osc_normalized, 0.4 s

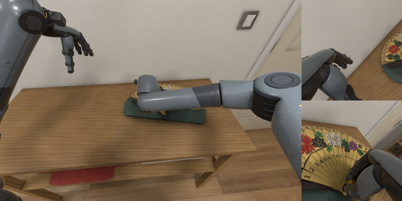R 588 13 77, 2 0 -100, 68 -73 2, 9, tips 17 33 123, 24 56 124, 6 61 124, -14 42 56. L 516 319 345, 0 0 -100, -100 0 0, 96, tips 17 13 122, 29 -106 123, 6 -107 125, -18 -107 121. Base. Head 8 45. Camera 131 12 575, 70 10 -71, 14 -99 0

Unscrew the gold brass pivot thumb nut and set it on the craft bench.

[-0.007, -0.007, -0.001, 0.000, 0.000, 0.000, 1.00, -0.013, -0.130, 0.047, 0.006, 0.064, 0.028, 0.000, 0.073, 0.030, 0.000, 0.000, 0.000, 0.000, 0.000, 0.000, 0.000, 0.000, 0.000, -1.00, 0.000, 0.000, 0.000, 0.000, 0.000, 0.000, 0.000, 0.000, 0.000, 0.000, 0.000, 0.000, 0.000, 0.000, 0.000, 0.000, 0.000]
